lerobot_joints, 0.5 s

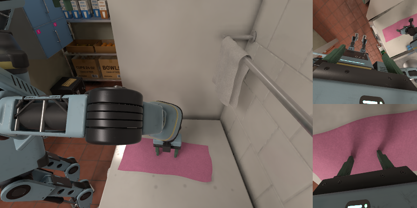R joints -47 124 21 96 106 -45 -16, 434 -458 17, 0 0 -100, 64 -76 0, 69. L joints 157 0 -86 65 -42 111 -103, 322 -46 561, 0 -1 -100, 1 -100 1, 110. Torso joints 482. Camera 141 -718 633, 51 57 -64, 74 -68 -1
{"right_j1.pos": -47.0, "right_j2.pos": 124.1, "right_j3.pos": 21.4, "right_j4.pos": 95.5, "right_j5.pos": 105.6, "right_j6.pos": -44.6, "right_j7.pos": -16.3, "right_grip.pos": 63, "left_j1.pos": 157.2, "left_j2.pos": -0.2, "left_j3.pos": -86.1, "left_j4.pos": 64.7, "left_j5.pos": -41.8, "left_j6.pos": 111.3, "left_j7.pos": -103.0, "left_grip.pos": 100, "t1.pos": 482.1}

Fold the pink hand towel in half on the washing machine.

{"right_j1.pos": -47.8, "right_j2.pos": 124.3, "right_j3.pos": 21.5, "right_j4.pos": 95.2, "right_j5.pos": 105.5, "right_j6.pos": -44.1, "right_j7.pos": -16.3, "right_grip.pos": 63, "left_j1.pos": 157.3, "left_j2.pos": -0.2, "left_j3.pos": -86.1, "left_j4.pos": 64.7, "left_j5.pos": -41.8, "left_j6.pos": 111.3, "left_j7.pos": -102.9, "left_grip.pos": 100, "t1.pos": 482.1}
